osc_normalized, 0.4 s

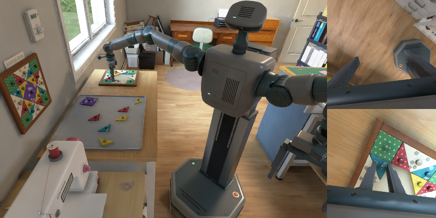R 188 -924 874, -1 0 -100, -42 -91 0, 28. L 440 433 1119, 0 0 -100, 0 -100 0, 128. Base. Camera 954 390 1594, -60 -57 -56, -71 70 5

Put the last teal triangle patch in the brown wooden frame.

[0.049, 0.058, 0.170, -0.003, -0.011, 0.014, 0.56, 0.000, 0.000, 0.000, 0.000, 0.000, 0.000, -1.00, 0.000, 0.000, 0.000]
